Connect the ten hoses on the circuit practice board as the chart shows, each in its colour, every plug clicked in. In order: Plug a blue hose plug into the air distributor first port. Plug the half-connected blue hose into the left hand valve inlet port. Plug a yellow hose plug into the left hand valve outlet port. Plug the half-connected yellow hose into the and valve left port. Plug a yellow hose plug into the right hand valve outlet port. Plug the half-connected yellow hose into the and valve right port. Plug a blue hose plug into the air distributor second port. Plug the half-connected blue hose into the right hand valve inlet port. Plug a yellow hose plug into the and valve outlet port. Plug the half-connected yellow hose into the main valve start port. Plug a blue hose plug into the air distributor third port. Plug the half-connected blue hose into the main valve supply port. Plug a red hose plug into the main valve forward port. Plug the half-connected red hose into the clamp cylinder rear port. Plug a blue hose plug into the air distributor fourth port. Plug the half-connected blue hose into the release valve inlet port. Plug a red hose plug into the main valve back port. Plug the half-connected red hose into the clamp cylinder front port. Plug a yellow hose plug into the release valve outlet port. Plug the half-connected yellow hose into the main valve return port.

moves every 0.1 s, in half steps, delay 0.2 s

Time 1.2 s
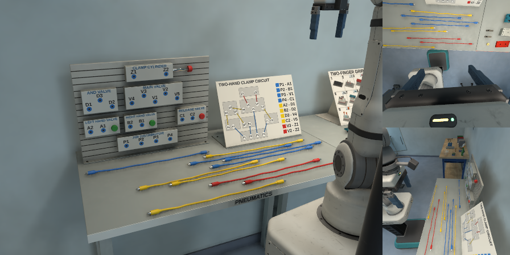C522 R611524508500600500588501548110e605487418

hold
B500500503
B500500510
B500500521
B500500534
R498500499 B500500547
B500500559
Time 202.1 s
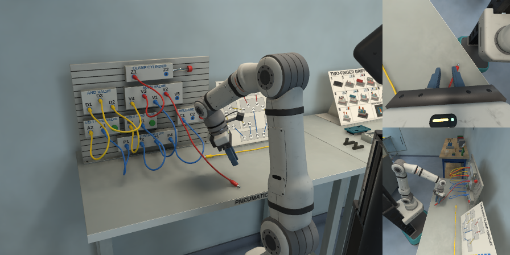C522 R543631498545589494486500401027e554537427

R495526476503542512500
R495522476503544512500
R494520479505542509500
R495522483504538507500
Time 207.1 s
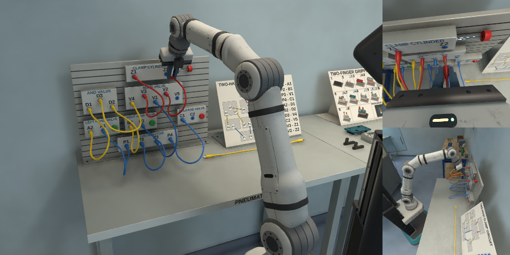C522 R484564546479583552593500537013e544542440

hold
hold
hold
R495498512504500501500
R491498521507500502500
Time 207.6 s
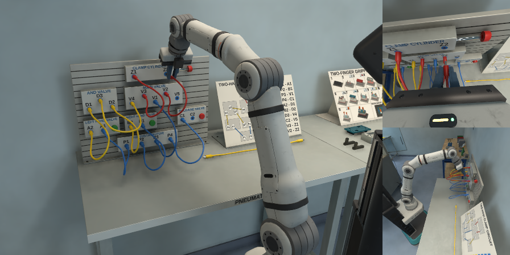C522 R484564546479583552593500537013e544542440

R489498526
R490498524
R491500521
R493500519
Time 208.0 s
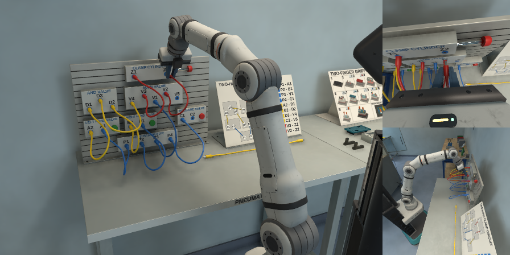C522 R482564549479581554593500537013e542543442

R494498516
R496498514
R497498511
R496498507
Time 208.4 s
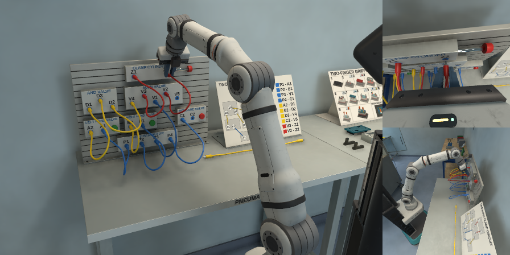C522 R481564553479581554593500537013e540545446

R497500505
hold
hold
R499500504
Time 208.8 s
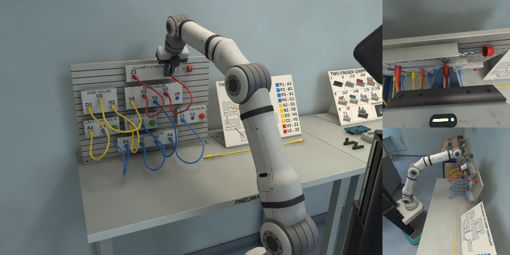C522 R480564555479581554593500536013e539547448

R498500509
R496500514
R496500516
R496500516
R494500516
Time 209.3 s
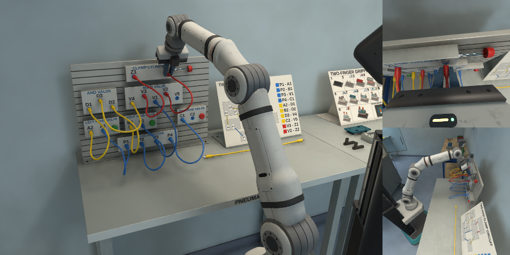C522 R480564556479582554593500537013e538547450

R494500516
R496502516
hold
hold
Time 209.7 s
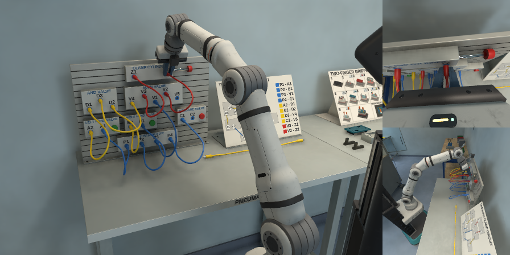C522 R480564557479582553593500537013e537549452

R500500506
R501500504502500501515
R501500504502500501514
hold
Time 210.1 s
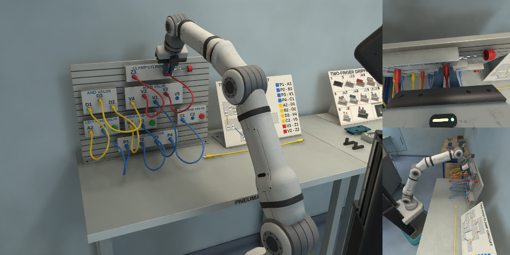C522 R479564557479582554593500537013e537548451

hold
R501498498500500500500
R510486491500496500500
R521478486498490499500
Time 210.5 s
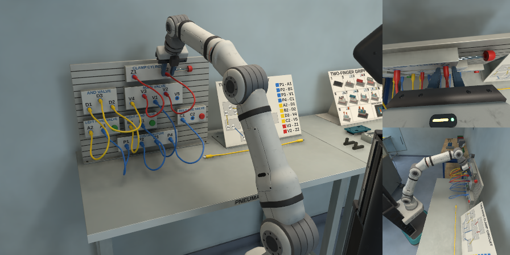C522 R479564558478581554593500537027e538548451

R546490487495476497500
R569516493495460497500
R582550497493448496500
R584576497492442494500
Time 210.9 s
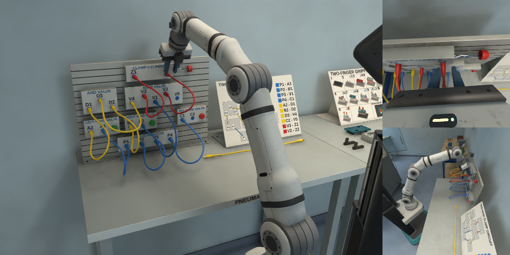C522 R484562555474582551589500545027e541546449

R573596494494440493500
R565602486496440493500
R555608480496440493500
R549614484496440495500
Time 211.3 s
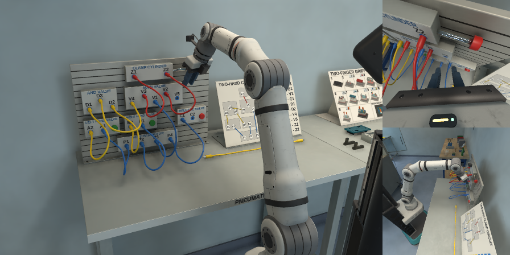C522 R501576554460585533564500576027e551543447

R548614484498442494500
R545610483498442494500
R543600484499444496500
R544590487499448496500
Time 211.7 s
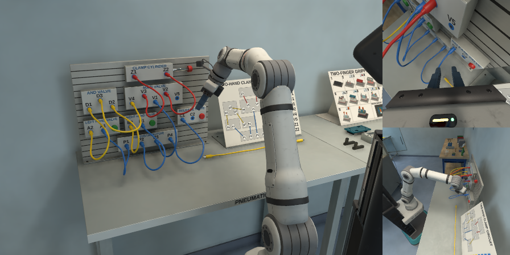C522 R512600551453588513526500596027e556545452

R541576490501454498500
R537568492501462498500
R531556491499468498500
R524544491499474498500
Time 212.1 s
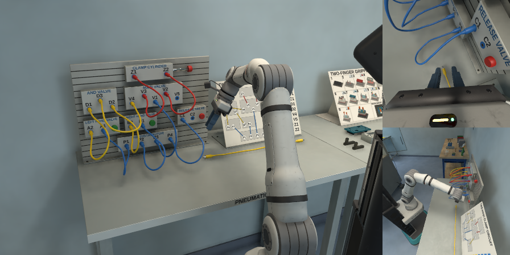C522 R522619548454589495488500599027e558549460

R517532493499482498500
R510522493499488498500
R505512496
hold
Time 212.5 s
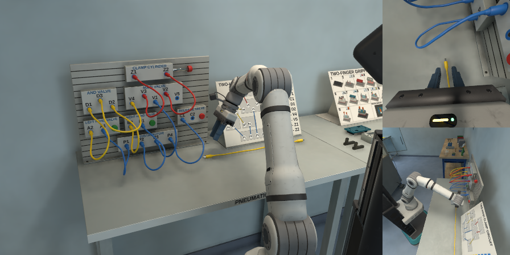C522 R527629546457589486469500595027e559552465

hold
hold
R496514499498500509500
R491530498495500518500
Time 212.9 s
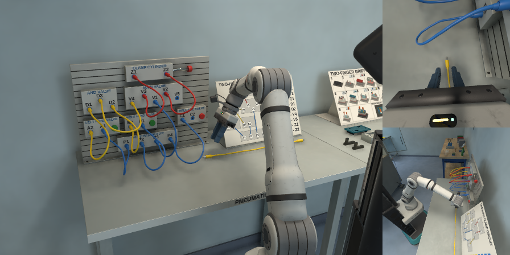C522 R528631546458589485467501594027e559553465

R490538501492498523500
R490538501491498526500
R489540499493500521500
R491542496496500514500
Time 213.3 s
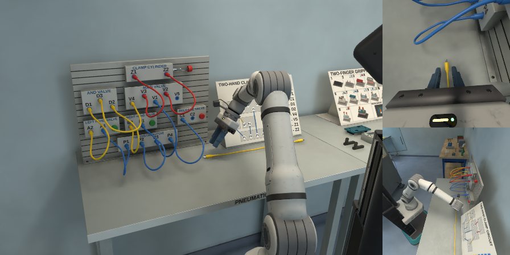C522 R526637546447582481466500594027e561555469

R490536494
R491532496
R493524498
R495516497
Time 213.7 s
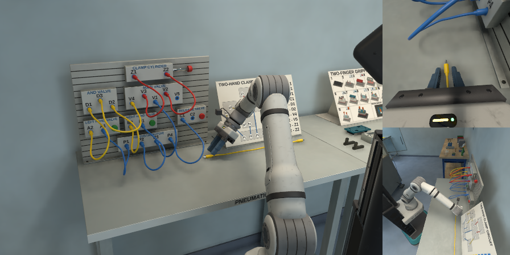C522 R524645545440577478466500594027e562559474

R498508499
hold
hold
R500500500500500500473
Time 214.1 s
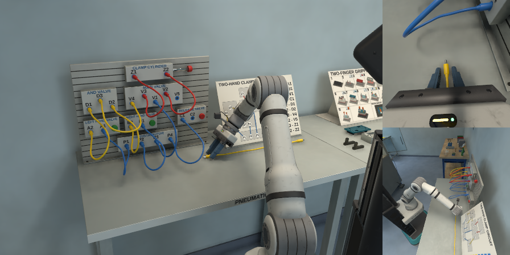C522 R523648545440577478466500594027e561560475

hold
hold
hold
hold
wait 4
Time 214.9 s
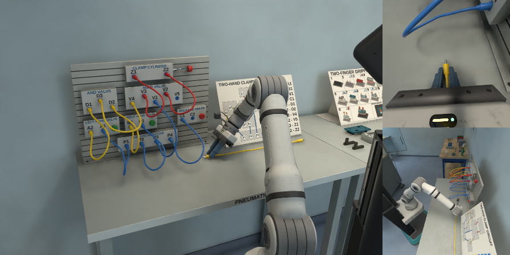C522 R523648545440577478466500594013e561560475

hold
R500480500500506500500
R498460501499514498500
R495450504499526496500
R490454507501538496500
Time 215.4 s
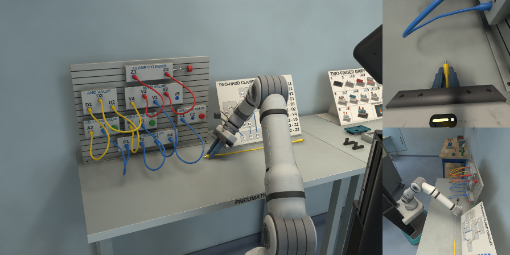C522 R523647545440577479467500595012e561560474

R488456508500550494500
R488454508500558494500
R486456508498560494500
R486458508498560494500
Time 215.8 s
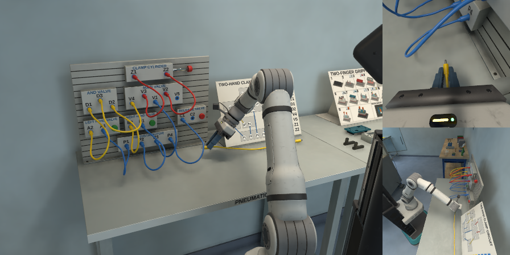C522 R521637546439579495493501600012e561552464

R488458510499560496500
R491458511499560496500
R493460512499560498500
R494462514502558499500
